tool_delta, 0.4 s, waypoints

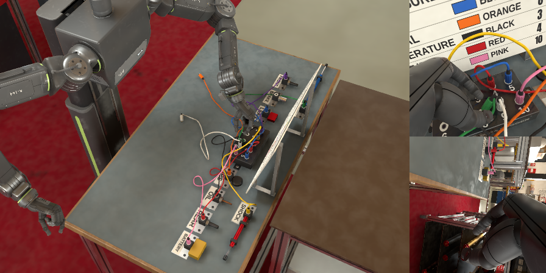R -505 1259 645, 14 71 -69, 98 0 19, 12, tips 13 22 105, 13 57 105, 6 36 62, -8 34 56, -18 33 50. L 97 1288 1057, -25 89 -38, -92 -9 38, 10, tips 12 -24 105, 13 -55 105, 6 -37 63, -8 -34 56, -18 -33 50. Base. Camera 1381, -2 78 63, 100 3 0

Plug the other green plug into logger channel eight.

R501500501500500500501i500500500m500500500r500500499l500500500 L504491506499461500499t500500500i500500500m500500500r500500499l500500499 B500500500
